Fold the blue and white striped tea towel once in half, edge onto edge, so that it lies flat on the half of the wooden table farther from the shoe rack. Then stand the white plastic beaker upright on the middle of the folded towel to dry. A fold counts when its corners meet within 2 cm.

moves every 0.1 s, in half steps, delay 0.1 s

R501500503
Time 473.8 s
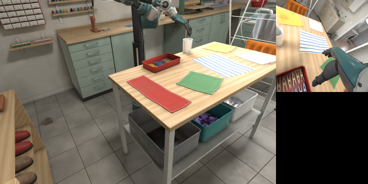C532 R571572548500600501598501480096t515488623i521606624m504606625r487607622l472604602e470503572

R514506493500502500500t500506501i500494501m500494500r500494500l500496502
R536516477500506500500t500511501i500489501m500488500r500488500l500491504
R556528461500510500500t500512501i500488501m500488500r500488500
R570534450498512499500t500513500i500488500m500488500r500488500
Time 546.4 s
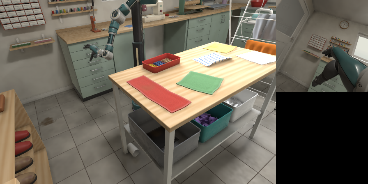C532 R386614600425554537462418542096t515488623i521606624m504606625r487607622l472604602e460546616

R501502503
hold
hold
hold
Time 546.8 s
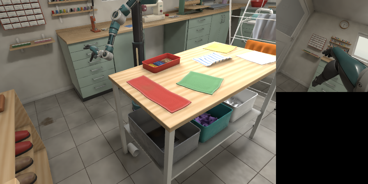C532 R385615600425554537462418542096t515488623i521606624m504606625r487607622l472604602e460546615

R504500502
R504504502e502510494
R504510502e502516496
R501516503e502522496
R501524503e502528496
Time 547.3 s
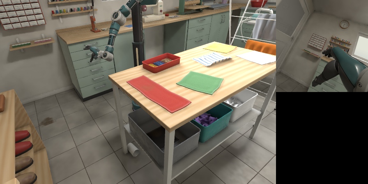C532 R385618600424554537462418542096t515488623i521606624m504606625r487607622l472604602e460549615

R504532502e501536494
R504536502e502542494
R502540501e506546492
R504548502e512552488
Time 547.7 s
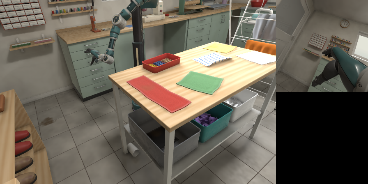C532 R385624600424554537462418542096t515488623i521606624m504606625r487607622l472604602e460554615

R504548502e510550487
R504540502e503544493
R502538501e502544494
R502538501e502544494
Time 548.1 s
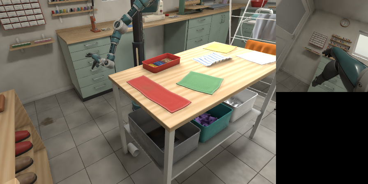C532 R385635600424554537462418542096t515488623i521606624m504606625r487607622l472604602e462566614

R502536501e502542496
R502536501e502542496
R503536503e502542496
R504536502e502540496
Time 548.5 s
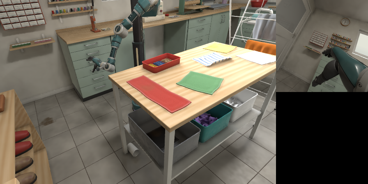C532 R385644600425554537462418542096t515488623i521606624m504606625r487607622l472604602e462575614

R502534501e500540496
R502540501e503544493
R502540501e502544494
R504538502e502544496
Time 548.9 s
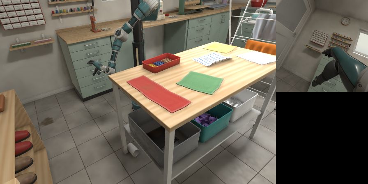C532 R385652600424554537462418542096t515488623i521606624m504606625r487607622l472604602e462583614

R504536502e502542496
R504538502e502542494
R502540501e502544494
R502538501e502544496
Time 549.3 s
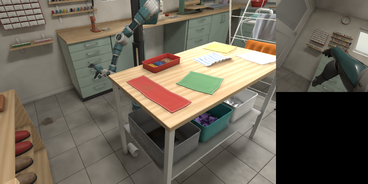C532 R385661600424554537462418542096t515488623i521606624m504606625r487607622l472604602e462592614

R502538501e502544496
R503538503e502544496
R503540503e502544494
R502538501e502544494
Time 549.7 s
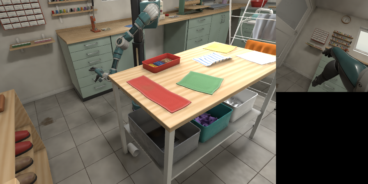C532 R385669600424554537462418542096t515488623i521606624m504606625r487607622l472604602e462600614

R502538501e502544494
R502534501e499540497
R502534501e499540497
R502536501e499540497
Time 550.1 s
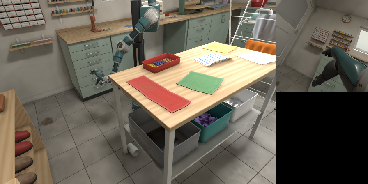C532 R385676600424554537462418542096t515488623i521606624m504606625r487607622l472604602e462607614

R504540502e502546494
R502540501e502544494
R502540501e504546495
R502538501e502542496
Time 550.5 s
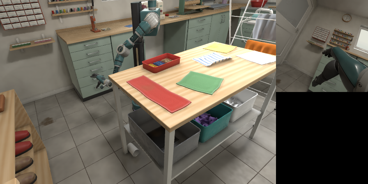C532 R385686600424554537462418542096t515488623i521606624m504606625r487607622l472604602e462617614

R503538503e502542496
R502536501e501540498
R502540501e502544494
R502538501e502544496
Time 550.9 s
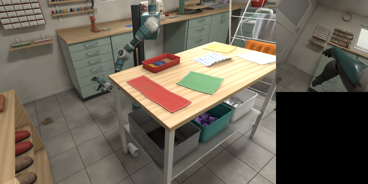C532 R385695600424554537462418542096t515488623i521606624m504606625r487607622l472604602e462626614

R502538501e502544496
R501538503e502542496
R502538501e502542496
R502538501e502544494
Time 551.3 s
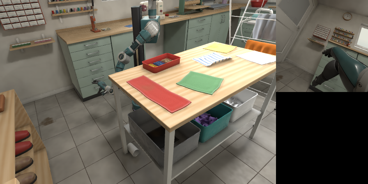C532 R385703600424554537462418542096t515488623i521606624m504606625r487607622l472604602e462634614

R502538501e502542496
R504538502e501542498
R502532501e497538501
R501528503e494534504
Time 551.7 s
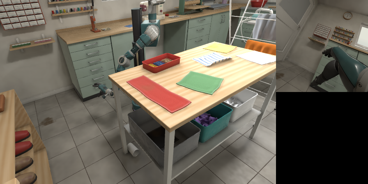C532 R386711600424554537462418542096t515488623i521606624m504606625r487607622l472604602e461642614

R501522503e494528504
R504516502e497520501
R502508501e502512496
Re502506494
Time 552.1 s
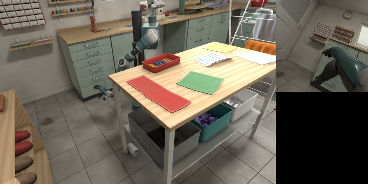C532 R386715600424554537462418542096t515488623i521606624m504606625r487607622l472604602e460646615

hold
R502498501
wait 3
R502504501
R502512501e503516497
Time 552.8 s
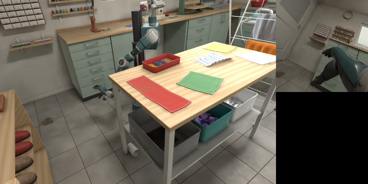C532 R385715600425554537462418542096t515488623i521606624m504606625r487607622l472604602e460646615

R502518501e501524498
R502524501e500530500
R501530503e502536496
R502540501e504542495
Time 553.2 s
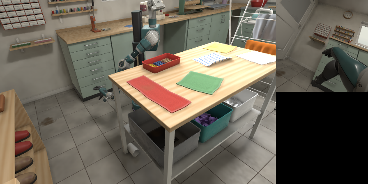C532 R385721600425554537462418542096t515488623i521606624m504606625r487607622l472604602e460652615

R502544501e506548492
R502550501e512554488
R502544501e508548491
R503538499e502542494
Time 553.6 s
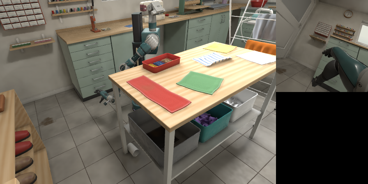C532 R386731600425554537462418542096t515488623i521606624m504606625r487607622l472604602e462662614

R502534501e499540497
R502538501e502542496
R502540501e504544495
R502538501e502542496
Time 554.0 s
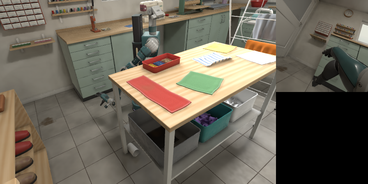C532 R386739600424554537462418542096t515488623i521606624m504606625r487607622l472604602e462670614

R502536501e501540498
R499534502e501540498
R502536501e502542496
R502536501e502542496
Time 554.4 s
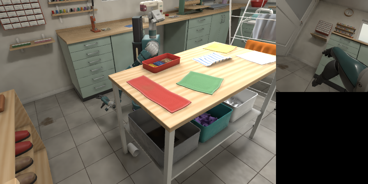C532 R385747600424554537462418542096t515488623i521606624m504606625r487607622l472604602e462678614

R502538501e502542496
R500538500e502542496
R502538501e502542496
R502538501e502542496
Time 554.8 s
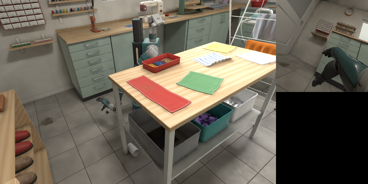C532 R386756600424554537462418542096t515488623i521606624m504606625r487607622l472604602e462687614

R502538501e502544496
R500538500e502544496
R502538501e502544496
R502536501e500540500
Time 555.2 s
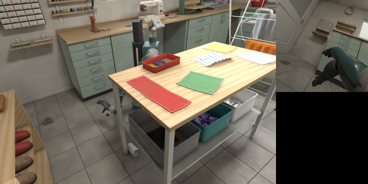C532 R386764600424554537462418542096t515488623i521606624m504606625r487607622l472604602e462695614

R502536501e500540500
R499536502e501540498
R500538500e502542496
R502538501e501542498
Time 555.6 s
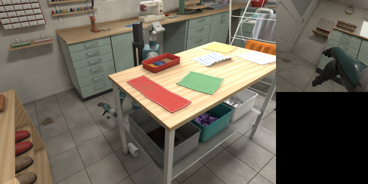C532 R385771600424554537462418542096t515488623i521606624m504606625r487607622l472604602e462701614

R502540501e504544495
R502536501e501540498
R501538498e502542496
R499540502e502544496
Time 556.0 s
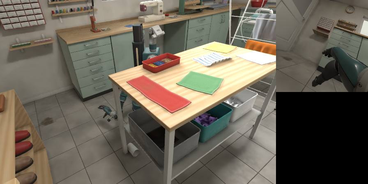C532 R386780600424554537462418542096t515488623i521606624m504606625r487607622l472604602e462710614

R502538501e501544498
R502536501e501542498
R500538500e502542496
R500542500e502544494
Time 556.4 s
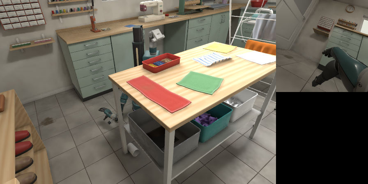C532 R386789600424554537462418542096t515488623i521606624m504606625r487607622l472604602e462720614

R502538501e500542500
R502536501e500540500
R499538502e501542498
R500540500e502544496
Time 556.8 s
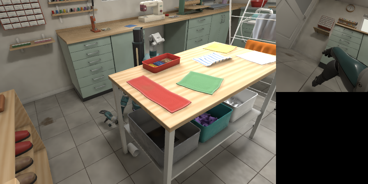C532 R385798600424554537462418542096t515488623i521606624m504606625r487607622l472604602e462729614

R502540501e503544497
R502536501e503542499
R502532501e497536501
R500524500e491530507
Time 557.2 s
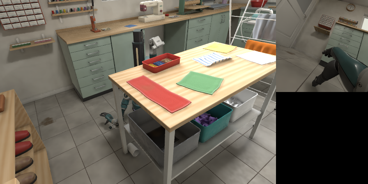C532 R386806600425554537462418542096t515488623i521606624m504606625r487607622l472604602e462737614

R500516500e491522507
R500510500e497514503
hold
R501500503
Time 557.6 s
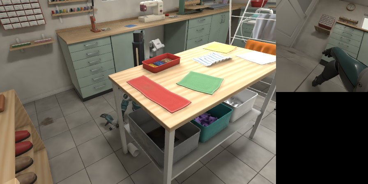C532 R386809600424554537462418542096t515488623i521606624m504606625r487607622l472604602e460740615

hold
hold
hold
R515506470502486494500
R528512440506474487500
